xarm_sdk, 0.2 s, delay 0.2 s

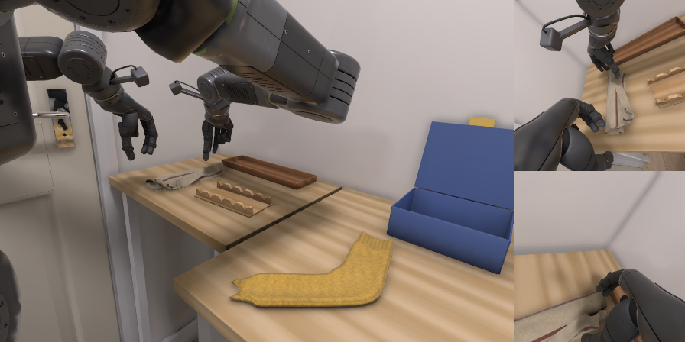R 570 -334 73, 5 13 -99, 97 -25 1, 68, tips 15 5 124, 23 88 125, 7 88 125, -10 40 66, -21 39 59. L 443 -167 110, 3 2 -100, -87 50 -2, 38, tips 15 -20 124, 24 -73 125, 6 -74 125, -10 -40 66, -22 -39 59. Base. Camera -242 -285 273, 93 -22 -30, -22 -97 3
right.set_servo_cartesian([570.5, -334.4, 73.4, 179.3, -8.2, 75.5])
right.set_gripper_position(598)
right.move_thumb(15.1, 5.5, 124.3)
right.move_index(23.3, 87.8, 125.0)
right.move_middle(6.5, 88.2, 125.5)
right.move_ring(-9.9, 40.2, 65.9)
right.move_little(-21.2, 39.4, 59.3)
left.set_servo_cartesian([443.2, -167.4, 110.1, -178.9, 1.7, -119.7])
left.set_gripper_position(338)
left.move_thumb(14.8, -20.2, 124.2)
left.move_index(23.7, -73.1, 125.3)
left.move_middle(6.4, -73.7, 125.3)
left.move_ring(-9.6, -40.5, 65.6)
left.move_little(-21.7, -38.7, 59.3)
base.move(0.0, 0.0, 0.0)

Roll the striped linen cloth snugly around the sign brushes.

right.set_servo_cartesian([562.4, -296.2, 66.1, 179.0, -2.9, 107.8])
right.move_thumb(15.2, 5.0, 124.1)
right.move_middle(6.5, 88.3, 125.5)
right.move_ring(-9.9, 40.2, 65.5)
right.move_little(-20.9, 39.4, 59.3)
left.set_servo_cartesian([431.8, -143.6, 136.8, -179.8, -0.1, -98.7])
left.set_gripper_position(340)
left.move_thumb(14.8, -19.6, 124.6)
left.move_index(23.8, -73.1, 125.8)
left.move_ring(-9.7, -40.6, 65.2)
left.move_little(-21.5, -38.7, 59.4)
base.move(0.1, 0.0, 0.0)
